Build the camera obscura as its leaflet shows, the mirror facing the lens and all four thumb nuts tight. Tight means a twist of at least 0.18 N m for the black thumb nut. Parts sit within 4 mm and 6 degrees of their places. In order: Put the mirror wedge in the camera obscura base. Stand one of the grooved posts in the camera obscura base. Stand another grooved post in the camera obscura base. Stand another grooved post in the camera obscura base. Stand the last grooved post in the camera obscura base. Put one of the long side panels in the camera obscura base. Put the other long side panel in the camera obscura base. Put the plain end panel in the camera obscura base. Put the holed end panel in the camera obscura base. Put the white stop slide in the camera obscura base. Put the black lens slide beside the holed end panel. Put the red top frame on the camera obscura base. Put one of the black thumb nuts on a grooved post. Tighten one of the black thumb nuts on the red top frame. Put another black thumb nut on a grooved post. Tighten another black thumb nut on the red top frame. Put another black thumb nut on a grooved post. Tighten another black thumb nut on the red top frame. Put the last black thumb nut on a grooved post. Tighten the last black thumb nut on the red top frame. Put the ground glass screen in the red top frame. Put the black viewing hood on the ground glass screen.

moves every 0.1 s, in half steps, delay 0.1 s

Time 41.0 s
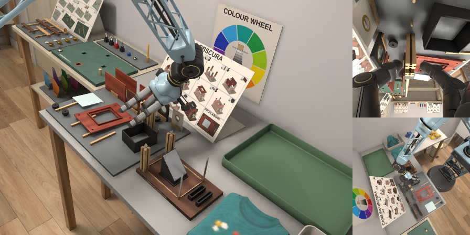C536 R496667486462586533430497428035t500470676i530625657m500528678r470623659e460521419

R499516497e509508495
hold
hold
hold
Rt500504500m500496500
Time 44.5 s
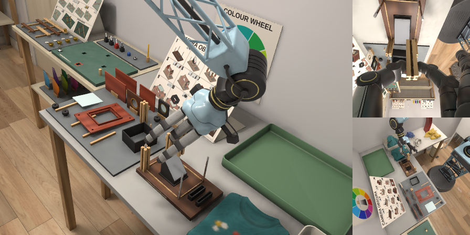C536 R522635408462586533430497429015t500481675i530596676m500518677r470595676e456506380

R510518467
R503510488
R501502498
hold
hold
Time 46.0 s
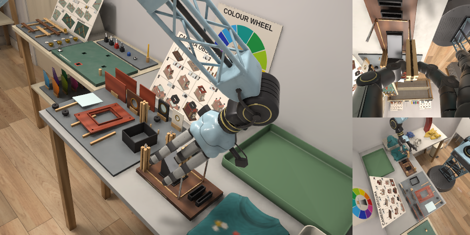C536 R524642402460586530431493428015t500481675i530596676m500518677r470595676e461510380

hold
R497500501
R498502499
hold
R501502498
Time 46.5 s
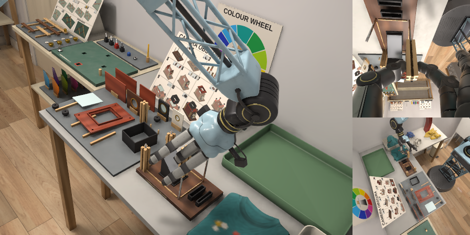C536 R524642402460586530431493428015t500481675i530596676m500518677r470595676e461510380

R501506498
R498508499501500498500
R496510498503500497500
R497508497
R499510497
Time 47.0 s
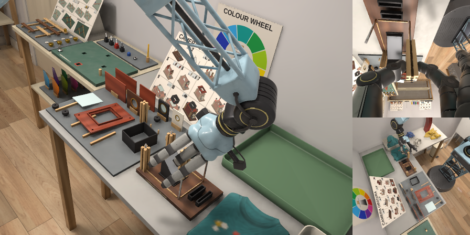C536 R523644401461586532431495428015t500481675i530596676m500518677r470595676e461511379

R499510502
R500510504497500501500
R503506503
hold
R500500500
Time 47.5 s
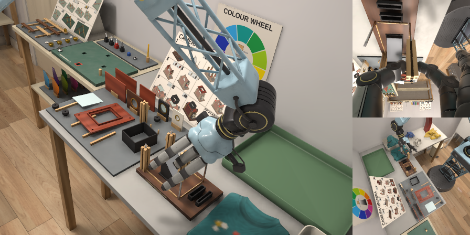C536 R524646402460586531431494428015t500481675i530596676m500518677r470595676e462512380

hold
R499500502
hold
R500502500
R500516500
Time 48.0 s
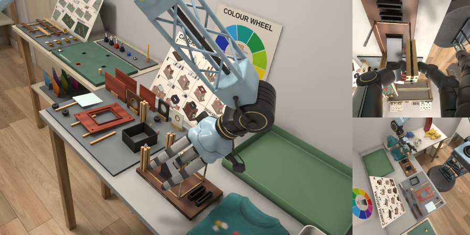C536 R524647402460587531431494428015t500481675i530596676m500518677r470595676e462512380

R499536502
R500560500499500502500
R503576499
R501572498e534542493
R498558499500500500500
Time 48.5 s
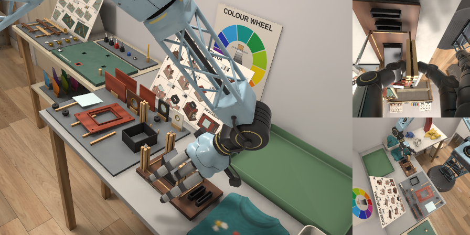C536 R524662402459586530431493428015t500481675i530596676m500518677r470595676e470521380

R500540500
R501528503
R500512500
hold
hold
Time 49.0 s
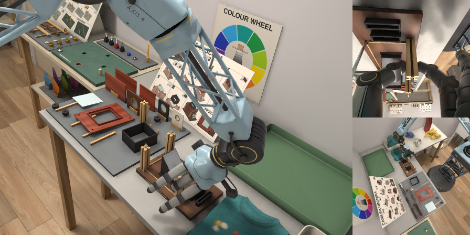C536 R524669402459586530431493428015t500481675i530596676m500518677r470595676e472525379

hold
R500502500t500515494m500475489
R500504500t500501499m500497499
R500504500t500499500m500501500
R500502500
Rt500499500
R500496500m500500499
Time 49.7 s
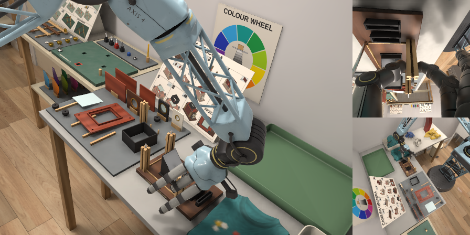C536 R524669402459586530431493428019t500479675i530596676m500521678r470595676e473525379

R498476499t500496500m500503500
R497452503t500492500i500514492m500507500r500514493
R489430526t500492500i500520488r500520489
R480422557t500495500i500520487m500504500r500522486
R467438593500500500500i500516489r500515489e459452535
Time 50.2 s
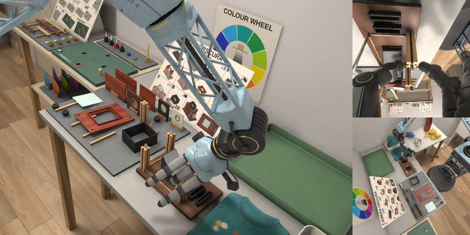C536 R523660404460586531431493428031t500472675i530606670m500526678r470606671e468519381

R460458615i500511492r500511492e463462541
R455474626503500499500i500507494
R454480628r500503497
R452484627i500502498r500501499
R453490626i500505496r500503497
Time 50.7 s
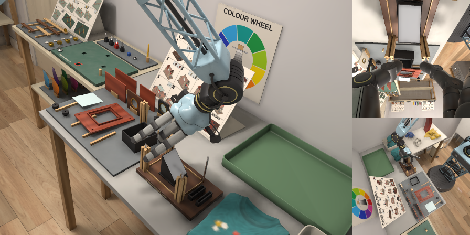C536 R512649434461586531431494428034t500470675i530621660m500528678r470623659e458509393

R452496627503500499500r500503497
R452500629i500503497r500504496e484496548
R453502630e486500548
R455508626501502498500e486506553
R455518622
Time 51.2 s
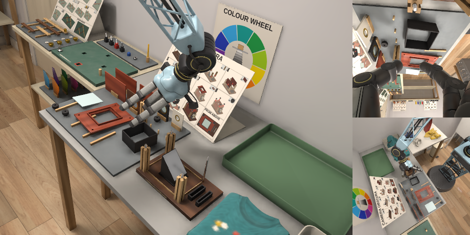C536 R497648472461586532431495428034t500470675i530625657m500528678r470621660e452508411

R459528611503500499500
R472536577503500499500
R486540542
R496524516
R498508504
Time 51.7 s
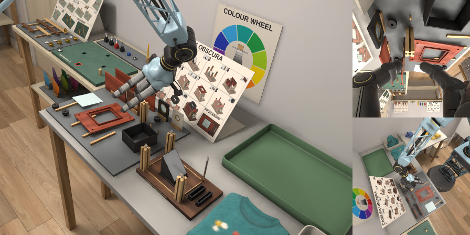C536 R489656493462587532430496428034t500470675i530625657m500528678r470621660e453513421

hold
hold
R501516498
R498534499501500498500
R498548499
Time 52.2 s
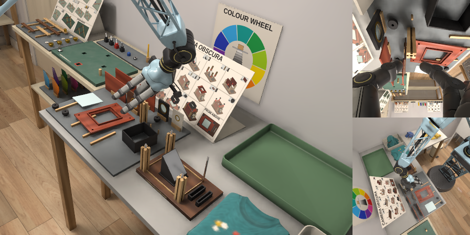C536 R489658494462586533430496428034t500470675i530625657m500528678r470621660e453514421

R496552498
R498546499
R500532500
R500516500
hold
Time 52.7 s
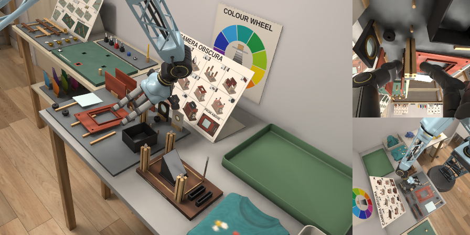C536 R489670493462587533430497428034t500470675i530625657m500528678r470621660e458521424

hold
hold
Rt500502500m500497500r500503497
Rt500506500m500494500
Rt500509500m500491500
Rt500511500m500489500
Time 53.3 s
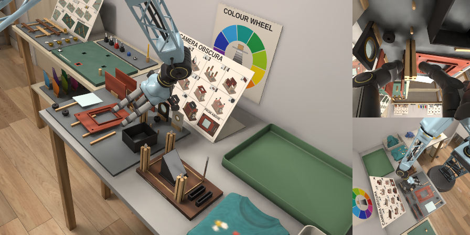C536 R489671493462587533430497428025t500475675i530625657m500523678r470621661e458521424

Rt500504500m500497500
Rt500506498i500497502m500489496r500503498
Rt500516493i500493506m500473487r500499500
Rt500526487i500493506m500459476r500495504
Ri500492506r500492506
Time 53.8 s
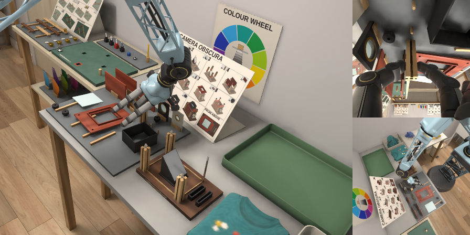C536 R489671493462587533430497428015t500479675i530619661m500518677r470619661e458521424

Rt500527487i500492506m500460477r500492506
Rt500526488i500492506r500492506
Ri500492505r500492505
Ri500492505r500492505
R500486500i500492505r500492505
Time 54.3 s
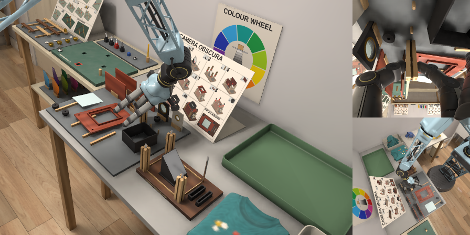C536 R489671493462587533430497428015t500480675i530608669m500518677r470608670e458521424

R501464498i500492505r500492504e488478486
R504438495500486500500i500492504r500494503
R509420489500462500500
R519418482500442500500i500496502r500495502
R526430470499432502500i500497501
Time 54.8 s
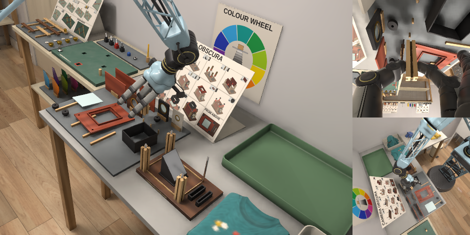C536 R491654491456587523450498414015t500480675i530597675m500518677r470598675e454515422

R535444458499430502500
R539456454499430502500
R538464451497430501500
R538470451497428501500e517522507
R536474452499428502500
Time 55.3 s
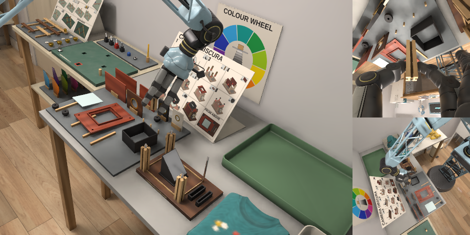C536 R500642478451587492512497401015t500480675i530595676m500518677r470595676e457519423

R536478450499430502500
R536480452497430501500
R535482454498430499500
R534486451498430499500
R534486451498428499500e489484495
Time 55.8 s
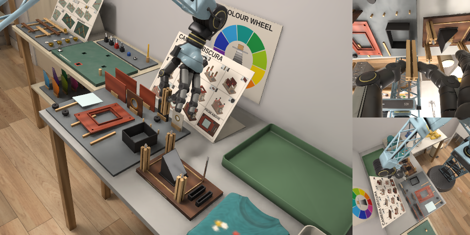C536 R510637466463587466565498424015t500480675i530595676m500518677r470595676e458520424

R534488451498428499500e488478488
R535490449498430499500e481470483
R533492447498430499500e476464479
R534494445498430499500e475460472
R535496443499430497500e474458463
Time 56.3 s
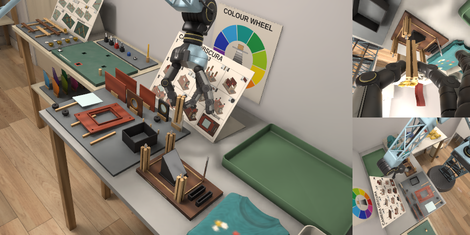C536 R521634450495587450599498485015t500480675i530595676m500518677r470595676e453511419

R537498439501430498500
R538498436500430500500
R543498436500430500500
R546504433501430498500
R549508425501430498500
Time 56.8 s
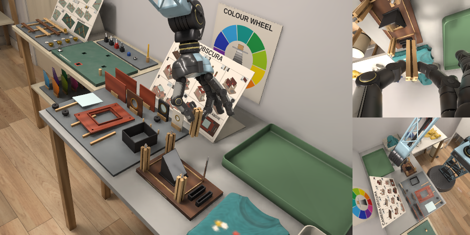C536 R531634435523587456591498542015t500480675i530595676m500518677r470595676e447503409

R543514429501442498500e491478440
R533520447501466498500
R522520468500486500500
R509512489
hold
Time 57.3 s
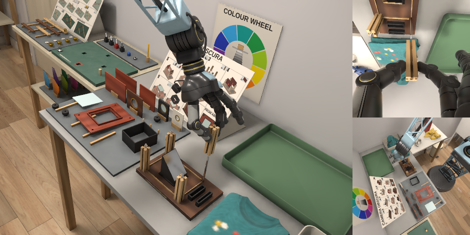C536 R541638422537587467570497571015t500480675i530595676m500518677r470595676e446498397

R498500499501500498500
hold
hold
R500502500
R500506500501498498500
R500510500
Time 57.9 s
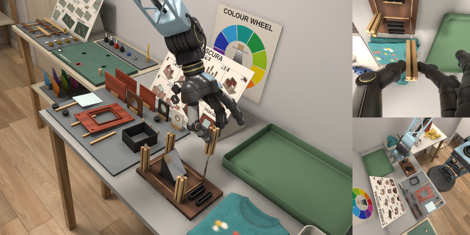C536 R541639422538586467570496571015t500480675i530595676m500518677r470595676e446498397

R499510502501498498500
R499510502503498499500
R499510502
R500510500
R502508501
